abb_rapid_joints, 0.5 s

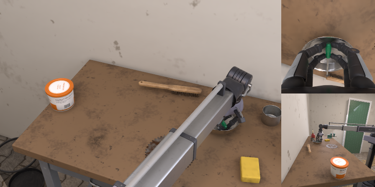R joints 13 208 216 10 -84 -148, 967 -165 34, 15 14 -98, -71 71 0, 9, tips 19 -11 146, 18 14 146, -18 12 146, -18 -13 146. Torso joints 795. Camera -99 -341 1072, 69 33 -64, 40 -91 -4
MoveAbsJ [12.8,208.4,215.6,9.9,-83.6,-148.3], vmax, fine, tool0;
g_MoveTo 9.1;
Set_thumb [18.7,-10.7,145.7];
Set_index [18.4,14.4,145.6];
Set_middle [-18.4,12.0,145.5];
Set_ring [-18.4,-13.2,145.9];
Set_torso [795.3];

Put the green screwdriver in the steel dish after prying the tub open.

g_MoveTo 0.0;
Set_thumb [18.6,15.3,130.6];
Set_index [18.4,-21.7,123.5];
Set_middle [-18.4,-24.5,122.4];
Set_ring [-18.4,23.8,122.9];
Set_torso [792.5];
